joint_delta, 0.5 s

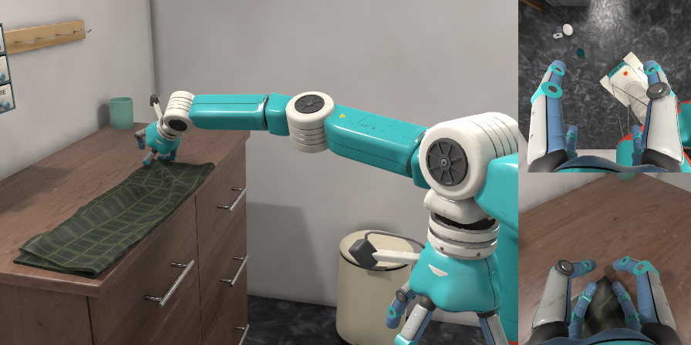R joints 69 92 -78 29 76 -49 -169, 380 -966 834, 7 -78 -62, -72 39 -57, 37, tips 0 -25 123, 25 0 123, 0 25 123, -25 0 123. L joints 114 26 -64 87 -75 101 -2, 418 -27 887, 0 0 -100, 0 -100 0, 126, tips 0 73 123, 73 0 123, 0 -73 123, -73 0 123. Torso joints 215. Camera 807 260 1249, -48 -80 -35, -86 51 0

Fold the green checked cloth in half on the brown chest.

R565619523730435412536512t500494500i506500500m500506500r494500500
